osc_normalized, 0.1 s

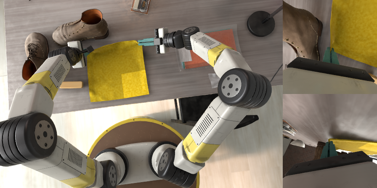R 663 -87 45, 26 79 -56, -91 0 -41, 3. L 648 191 47, 40 -9 -91, -91 1 -40, 3. Camera 302 -43 942, 11 -1 -99, -13 -99 0

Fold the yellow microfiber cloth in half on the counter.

[0.034, -0.001, -0.025, -0.001, -0.016, -0.002, 0.90, 0.031, -0.002, -0.023, -0.003, -0.011, 0.000, 1.00]
